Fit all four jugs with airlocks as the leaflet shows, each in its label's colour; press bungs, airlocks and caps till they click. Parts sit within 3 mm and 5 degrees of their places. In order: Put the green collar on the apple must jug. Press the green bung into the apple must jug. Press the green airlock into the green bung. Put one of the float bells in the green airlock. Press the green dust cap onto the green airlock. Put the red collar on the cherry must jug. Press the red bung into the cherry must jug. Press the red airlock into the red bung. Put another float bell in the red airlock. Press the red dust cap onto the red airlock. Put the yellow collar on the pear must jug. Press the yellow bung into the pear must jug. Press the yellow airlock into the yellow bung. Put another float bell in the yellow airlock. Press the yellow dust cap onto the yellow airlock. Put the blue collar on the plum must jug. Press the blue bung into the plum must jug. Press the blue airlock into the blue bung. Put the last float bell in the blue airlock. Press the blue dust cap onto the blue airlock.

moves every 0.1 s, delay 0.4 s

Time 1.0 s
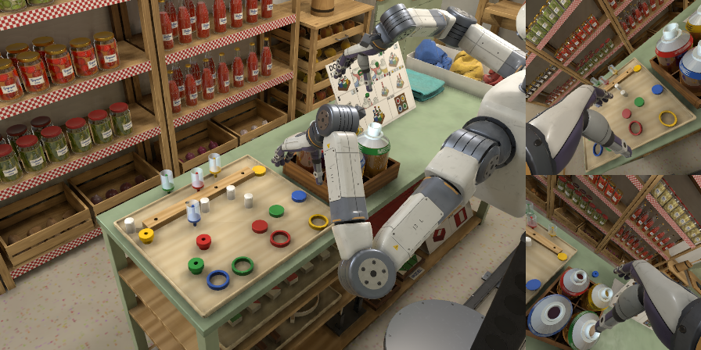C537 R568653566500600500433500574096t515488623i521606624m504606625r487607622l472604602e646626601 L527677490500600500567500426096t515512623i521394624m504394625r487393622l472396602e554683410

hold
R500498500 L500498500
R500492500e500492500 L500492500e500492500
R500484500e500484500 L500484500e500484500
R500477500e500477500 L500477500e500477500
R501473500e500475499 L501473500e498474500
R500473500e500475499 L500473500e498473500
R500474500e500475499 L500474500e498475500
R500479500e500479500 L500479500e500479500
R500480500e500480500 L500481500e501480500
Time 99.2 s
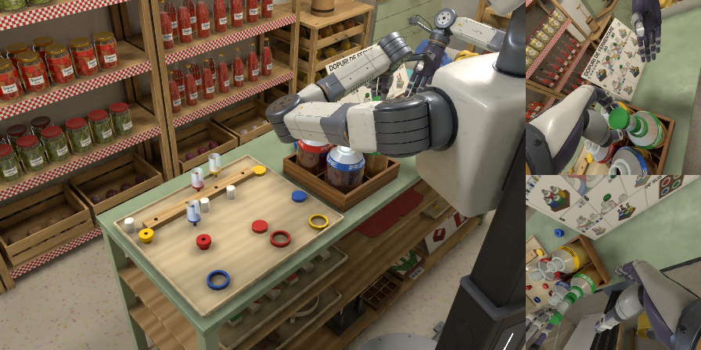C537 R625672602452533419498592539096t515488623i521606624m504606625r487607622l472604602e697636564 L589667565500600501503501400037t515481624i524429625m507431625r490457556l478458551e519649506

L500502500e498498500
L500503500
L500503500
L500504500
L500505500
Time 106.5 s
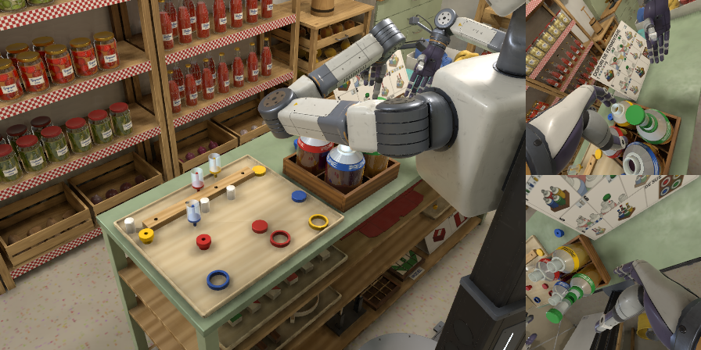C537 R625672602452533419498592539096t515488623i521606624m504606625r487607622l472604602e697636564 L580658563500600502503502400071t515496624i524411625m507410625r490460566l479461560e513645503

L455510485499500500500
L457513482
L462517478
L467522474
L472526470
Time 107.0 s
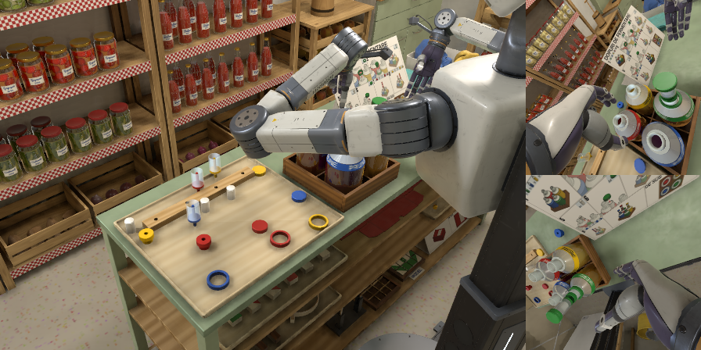C537 R625672602452533419498592539096t515488623i521606624m504606625r487607622l472604602e697636564 L556661556500600501503501400071t515496624i524411625m507410625r490460566l479461560e497645482

L474527468
L476527468
L476528469
L475528471
L473529470
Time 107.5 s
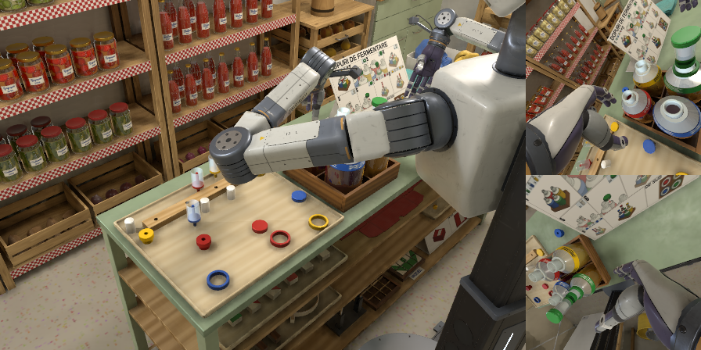C537 R625672602452533419498592539096t515488623i521606624m504606625r487607622l472604602e697636564 L537671545500600500503500400071t515496624i524411625m507410625r490460566l479461560e488645457

L474529469
L477529467
L482529464
L489528462
L494527460
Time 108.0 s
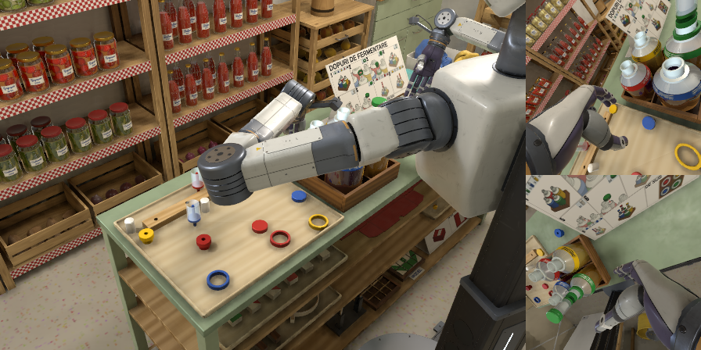C537 R625672602452533419498592539096t515488623i521606624m504606625r487607622l472604602e697636564 L524685530500600500503500400071t515496624i524411625m507410625r490460566l479461560e485637432

L498526459
L499526458
L499527458
L499529462
L499532467
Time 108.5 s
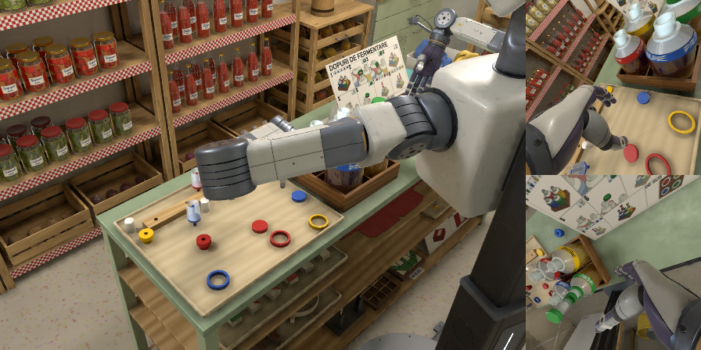C537 R625672602452533419498592539096t515488623i521606624m504606625r487607622l472604602e697636564 L516699512500600500503500400071t515496624i524411625m507410625r490460566l479461560e487620416

L500533476
L500532488
L500528496
L500522499
L500513500
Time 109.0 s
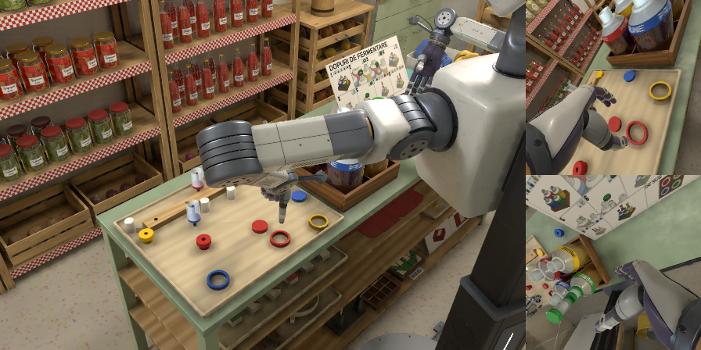C537 R625672602452533419498592539096t515488623i521606624m504606625r487607622l472604602e697636564 L515714492500600500503500400071t515496624i524411625m507410625r490460566l479461560e489611411

hold
hold
hold
hold
L499503500
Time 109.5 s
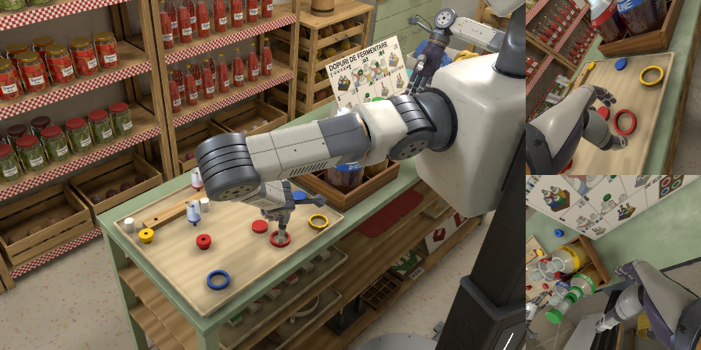C537 R625672602452533419499592539096t515488623i521606624m504606625r487607622l472604602e697636564 L515726489500600500503500400071t515496624i524411625m507410625r490460566l479461560e488619413

L499507500
L500511500
L501513500
L500513500
L499511500
L499508500
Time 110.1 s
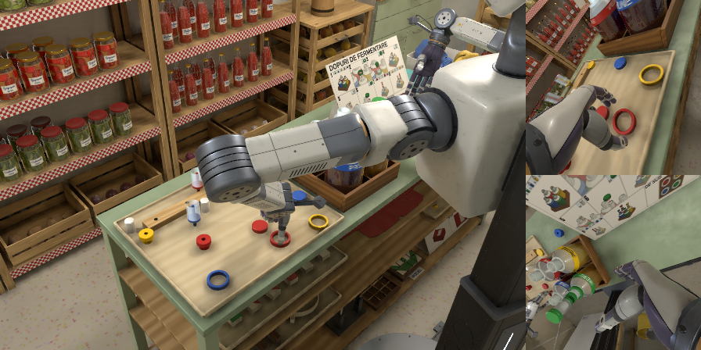C537 R625672602452533419498592539096t515488623i521606624m504606625r487607622l472604602e697636564 L515727489500600500503500400071t515496624i524411625m507410625r490460566l479461560e488620413

L500506500
L501504500
hold
hold
hold
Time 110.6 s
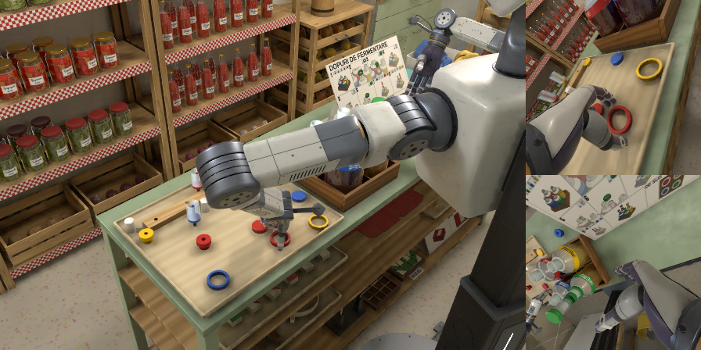C537 R625672602452533419498592539096t515488623i521606624m504606625r487607622l472604602e697636564 L514733489500600500503500400071t515496624i524411625m507410625r490460566l479461560e487625415

Lt500494500i500506500m500505500
hold
Lt500494500m500505500
Lt500495500i500505500m500505500
Lt500495500i500505500m500505500
Li500505500m500505500
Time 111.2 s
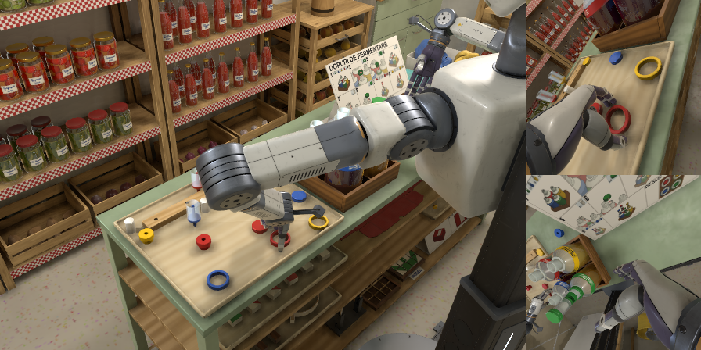C537 R625672602452533419498592539096t515488623i521606624m504606625r487607622l472604602e697636564 L515734489500600500503500400066t515494624i524414625m507412625r490460566l479461560e487625415

Lt500501500i500501500m500505500
Lt500501500m500505500
Lm499500500
Lt501490500i499504500m500502500r500499499l500500499
Lt501482498i499508499m500505499r500500497l500500497
Lt502478497i499510499m500509498l501500497
